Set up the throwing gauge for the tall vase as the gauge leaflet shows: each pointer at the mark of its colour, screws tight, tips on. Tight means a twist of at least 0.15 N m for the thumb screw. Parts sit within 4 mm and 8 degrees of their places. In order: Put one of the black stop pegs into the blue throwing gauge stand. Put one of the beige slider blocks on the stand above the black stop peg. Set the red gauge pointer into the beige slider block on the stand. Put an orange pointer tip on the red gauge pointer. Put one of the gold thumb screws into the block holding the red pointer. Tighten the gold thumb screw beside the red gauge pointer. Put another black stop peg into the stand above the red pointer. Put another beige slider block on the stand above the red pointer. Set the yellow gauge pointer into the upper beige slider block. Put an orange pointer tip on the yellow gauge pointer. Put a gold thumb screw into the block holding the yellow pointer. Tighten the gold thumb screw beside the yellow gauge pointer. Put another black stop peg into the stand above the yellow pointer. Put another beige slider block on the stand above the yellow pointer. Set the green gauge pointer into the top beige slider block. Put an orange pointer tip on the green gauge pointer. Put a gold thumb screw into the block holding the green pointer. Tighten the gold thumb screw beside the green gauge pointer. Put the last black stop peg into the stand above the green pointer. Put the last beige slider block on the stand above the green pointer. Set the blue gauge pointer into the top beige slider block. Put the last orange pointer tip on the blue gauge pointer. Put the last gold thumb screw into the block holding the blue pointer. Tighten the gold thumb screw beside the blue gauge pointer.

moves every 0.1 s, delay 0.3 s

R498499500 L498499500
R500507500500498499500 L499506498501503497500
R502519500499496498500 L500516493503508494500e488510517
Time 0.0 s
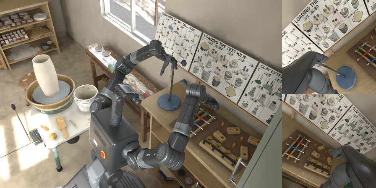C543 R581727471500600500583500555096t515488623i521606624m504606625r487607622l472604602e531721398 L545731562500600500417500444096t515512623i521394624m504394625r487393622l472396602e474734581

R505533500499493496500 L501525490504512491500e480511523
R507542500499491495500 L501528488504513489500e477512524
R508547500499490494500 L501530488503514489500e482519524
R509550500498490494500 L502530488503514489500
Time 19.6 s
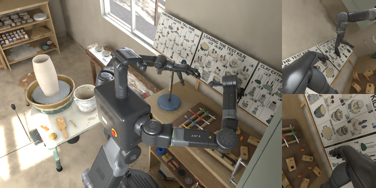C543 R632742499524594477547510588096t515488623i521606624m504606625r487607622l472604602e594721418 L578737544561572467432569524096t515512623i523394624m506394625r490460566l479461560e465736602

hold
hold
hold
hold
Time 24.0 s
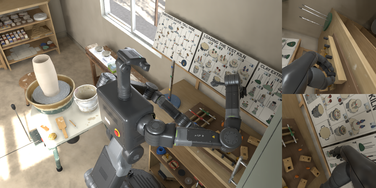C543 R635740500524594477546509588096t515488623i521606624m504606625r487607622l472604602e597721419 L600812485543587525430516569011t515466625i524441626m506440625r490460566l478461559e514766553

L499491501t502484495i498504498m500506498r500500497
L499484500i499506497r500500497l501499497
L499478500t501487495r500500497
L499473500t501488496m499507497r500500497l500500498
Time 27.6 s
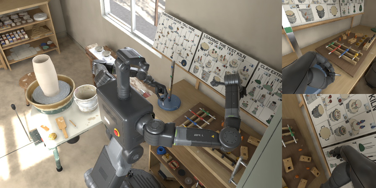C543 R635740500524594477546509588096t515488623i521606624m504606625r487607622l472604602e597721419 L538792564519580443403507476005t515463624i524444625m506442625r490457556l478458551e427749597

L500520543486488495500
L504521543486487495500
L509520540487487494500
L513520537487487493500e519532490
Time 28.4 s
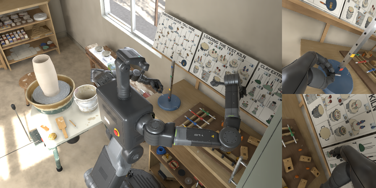C543 R635740500524594477546509588096t515488623i521606624m504606625r487607622l472604602e597721419 L539808600551548428418501443005t515463624i524444625m506442625r490457556l478458551e427764589

L508499488e502508494
L504498493
L501499497
hold
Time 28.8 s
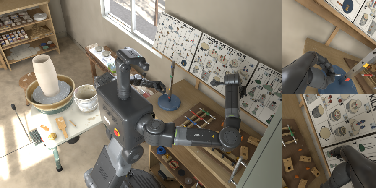C543 R635740500524594477546509588096t515488623i521606624m504606625r487607622l472604602e597721419 L546812602563536431426500433005t515463624i524444625m506442625r490457556l478458551e432773584

hold
hold
hold
hold
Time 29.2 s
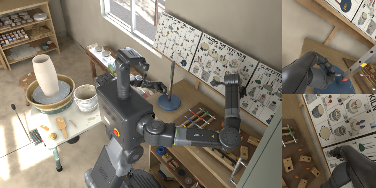C543 R635740500524594477546509588096t515488623i521606624m504606625r487607622l472604602e597721419 L547811600563536431426500432005t515463624i524444625m506442625r490457556l478458551e432774584

L499498498
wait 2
L500499499
hold
L500499499500501500500
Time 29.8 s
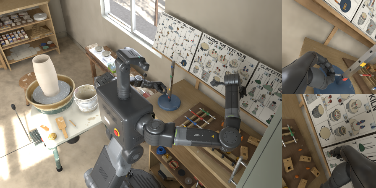C543 R635740500524594477546509588096t515488623i521606624m504606625r487607622l472604602e597721419 L547811600563536431426500433005t515463624i524444625m506442625r490457556l478458551e431774584

L502499499502504501500
L504499498503507503500
L504498497502506502500
L502498496
L501499496
hold
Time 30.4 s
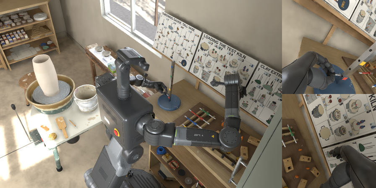C543 R635740500524594477546509588096t515488623i521606624m504606625r487607622l472604602e597721419 L548811600559538429423500436005t515463624i524444625m506442625r490457556l478458551e434773585

L501499497
L501499496
L502499495
L502499494
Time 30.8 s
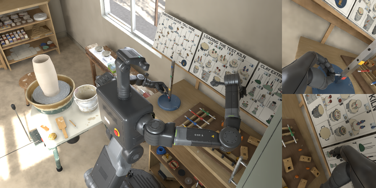C543 R635740500524594477546509588096t515488623i521606624m504606625r487607622l472604602e597721419 L548811599557539428421500438005t515463624i524444625m506442625r490457556l478458551e435773585

hold
L502499494
hold
hold
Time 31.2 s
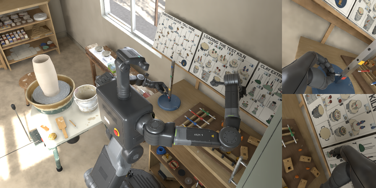C543 R635740501524594477546509588096t515488623i521606624m504606625r487607622l472604602e597721419 L548811599557539428422500438005t515463624i524444625m506442624r490457556l478458551e435773585

L501499497
L499499500
L497498503
L496498505m499507498
hold
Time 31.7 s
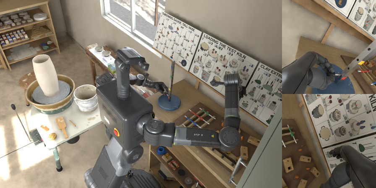C543 R635740500524594477546509588096t515488623i521606624m504606625r487607622l472604602e597721419 L548811599557539428421500438005t515463624i524444625m506442624r490457556l478458551e435773585

hold
L499499500
Lt501488496i499505499m500505498
hold
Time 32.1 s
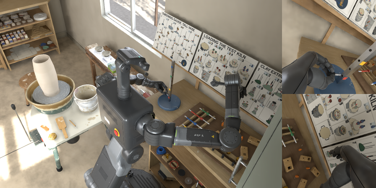C543 R635740500524594477546509588096t515488623i521606624m504606625r487607622l472604602e597721419 L548811600557539428421500438005t515463624i524444625m506442625r490457556l478458551e435773585

R495503504
R488509512501499500500
R481516522501498499500
R475520530501498499500
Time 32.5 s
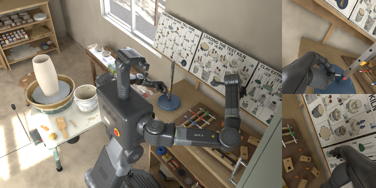C543 R635740500524594477546509588096t515488623i521606624m504606625r487607622l472604602e597721419 L547811600557539428421500438006t515463624i524443626m506442625r490457556l478458551e435773585

R471524535501498499500
R470524537502498499500
R470525537502497499500
R470525536502497499500e499509527
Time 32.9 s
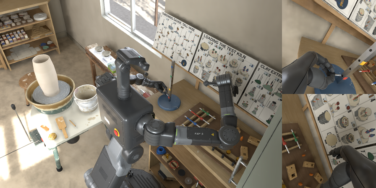C543 R628747509525594479545508589096t515488623i521606624m504606625r487607622l472604602e598724424 L547811600557539428421500438006t515463624i524443626m506442625r490457556l478458551e435773585

R470526536502498499500
R470525536502498499500
R470525536502497499500
R470526536
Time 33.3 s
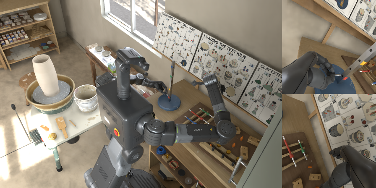C543 R615759527528594482541505591096t515488623i521606624m504606625r487607622l472604602e598728435 L547811600557539428421500438006t515463624i524443626m506442625r490457556l478458551e435773585

R470525535502498499500
R470525536502497499500
R470525536502497499500
R471525535502498500500e484512534
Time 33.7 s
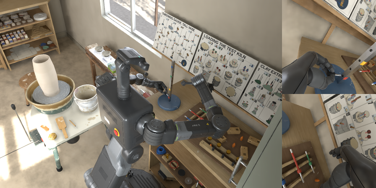C543 R603770542529594485539503592096t515488623i521606624m504606625r487607622l472604602e596734449 L547811600557539428421500438006t515463624i524443626m506442625r490457556l478458551e435773586

R471525534502498500500e483511532
R472524533502498499500e481510532
R475521530502497499500
R479516524502498499500
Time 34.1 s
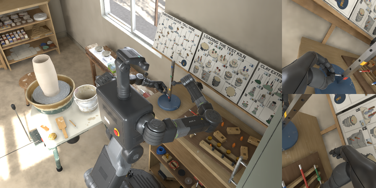C543 R591780558530595488536501593096t515488623i521606624m504606625r487607622l472604602e590740463 L547811600557539428421500438006t515463624i524443626m506442625r490457556l478458551e435773586

R486511515
R494504506
R499500500501499500500 Lt500488496
hold
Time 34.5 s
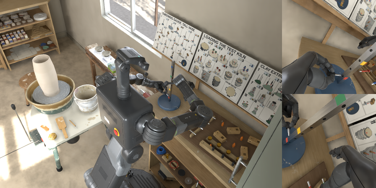C543 R582789570532594490533499594096t515488623i521606624m504606625r487607622l472604602e583744475 L547811600557539428421500438006t515463624i524443626m506442625r490457556l478458551e435773586

hold
hold
hold
hold
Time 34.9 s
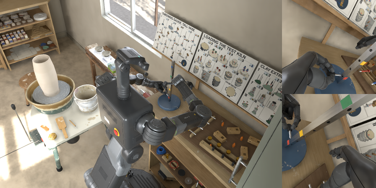C543 R581790571532594491532498595096t515488623i521606624m504606625r487607622l472604602e582745476 L547811600557539428421500438006t515463624i524443626m506442625r490457556l478458551e435773586

R501499498 Lt500487496i499506497m500506497
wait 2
Lt501486495
Li498506498m500507497
Lt501485495
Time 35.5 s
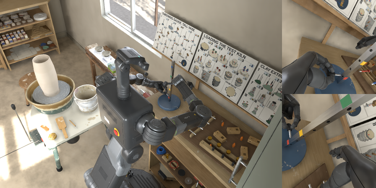C543 R581790571532594491532498595096t515488623i521606624m504606625r487607622l472604602e582745476 L547811600557539428421500438006t515464625i524444625m506442625r490457556l478458551e435773586

L500498497501501501500
L501497495i498507498
L501497495501501501500m500508497
L501498496t501484494
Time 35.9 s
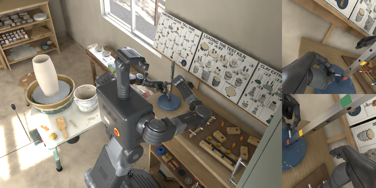C543 R581790571532594491532498595096t515488623i521606624m504606625r487607622l472604602e582745476 L547811600557539428421500438005t515463624i524444625m506442625r490457556l478458551e435773586

L501498496
L502498496m500508496
hold
L501499496
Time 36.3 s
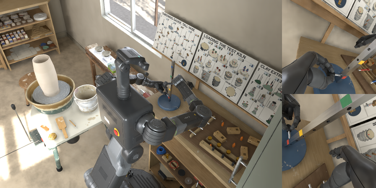C543 R581790571532594491532498595096t515488623i521606624m504606625r487607622l472604602e582745476 L547811599555541427421500439005t515463624i523444625m506442625r490457556l478458551e435772586

L502499495
L502499494
hold
hold
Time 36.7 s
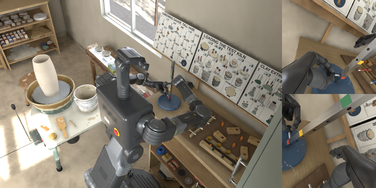C543 R581790571532594491532498595096t515488623i521606624m504606625r487607622l472604602e582745476 L548811598555541427421500439005t515463624i523444625m506442625r490457556l478458551e435772586

R500498497 L502499495
hold
hold
L500499498
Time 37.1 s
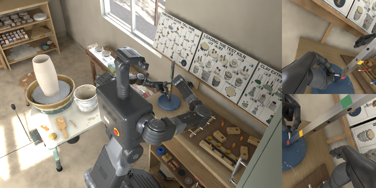C543 R581790572532594491532498595096t515488623i521606624m504606625r487607622l472604602e582745476 L548811598556541428421500439005t514463624i523444625m506442625r490457556l478458551e434772586

L498499500
L497499503
L496499505
L496499504
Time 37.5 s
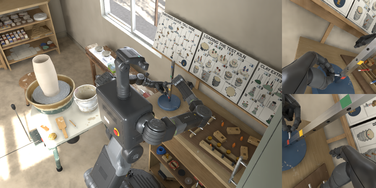C543 R581790571532594491532498595096t515488623i521606624m504606625r487607622l472604602e582745476 L548811598555541427421500439005t514463624i523444625m506442625r490457556l478458551e435772586

Lt503484494i499508497
hold
hold
hold
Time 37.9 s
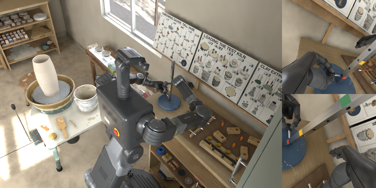C543 R581790571532594491532498595096t515488623i521606624m504606625r487607622l472604602e582745476 L547811600555541427420500440005t514463624i523444625m506442625r490457556l478458551e435772586

hold
L501498497499499498500
L501497496497498497500
L501498495
L501499496
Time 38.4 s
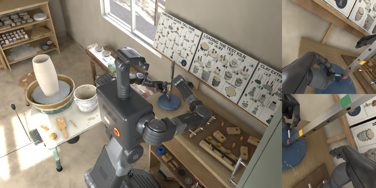C543 R581790571532594491532498595096t515488623i521606624m504606625r487607622l472604602e582745476 L547811600555541427420500439005t515463624i524444625m506442625r490457556l478458551e434772586

L502498496
L502499496
L501498497
L501498496e500497502
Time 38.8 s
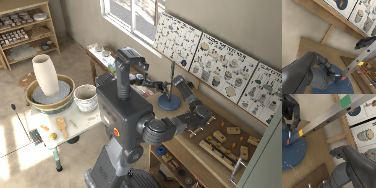C543 R581790571532594491532498595096t515488623i521606624m504606625r487607622l472604602e582745476 L547811599558537427422500438005t515463624i524444625m506442625r490457556l478458551e434773585

L501498496
L502499496
L501499497
hold
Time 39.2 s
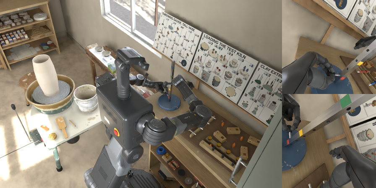C543 R581790571532594491532498595096t515488623i521606624m504606625r487607622l472604602e582745476 L548811598558537427422500438005t515463624i524444625m506442625r490457556l478458551e434773585

hold
L504498492
L507498487
L508498486
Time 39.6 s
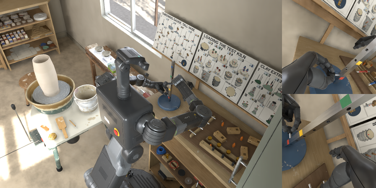C543 R581790571532594491532498595096t515488623i521606624m504606625r487607622l472604602e582745476 L549811597557537427422500438005t515463624i524444625m506442625r490457556l478458551e434773585

L506498489
L504498493
hold
hold
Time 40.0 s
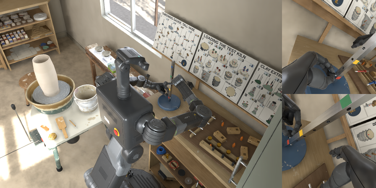C543 R581790571532594491532498595096t515488623i521606624m504606625r487607622l472604602e582745476 L550811594557537427422500438005t515463624i524444625m506442625r490457556l478458551e435773585

hold
Lt501492498i499504499m500504499
L500498498501500500500t501500500i500499500m500501500
Lt500501500m500499500
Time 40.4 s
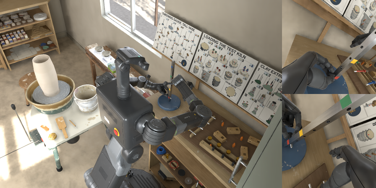C543 R581790571532594491532498595096t515488623i521606624m504606625r487607622l472604602e582745476 L552811593557537427422500438005t515463624i524445625m506442625r490457556l478458551e435774585

Lt500501500i500498500m500498500
Lt500501500i500498500m500498500
L499499499499500500500t500502500i500497500m500498500
L498499501t500508500i500491500m500491500r500502503l500501503
